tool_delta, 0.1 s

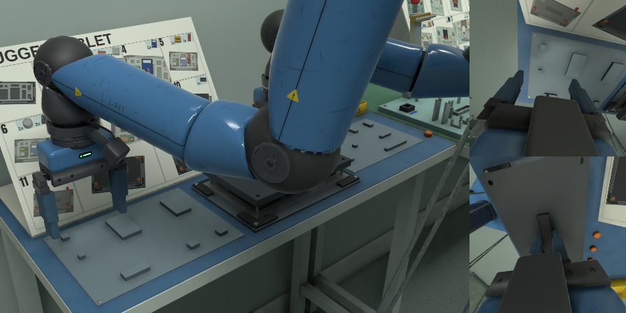R 81 426 841, 0 100 0, -63 0 78, 21. L -214 420 640, 0 100 0, 78 0 63, 94. Base. Camera 487, 0 45 89, 100 0 0

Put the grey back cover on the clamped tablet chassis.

R500500503500500500479 L500500500 B500500500
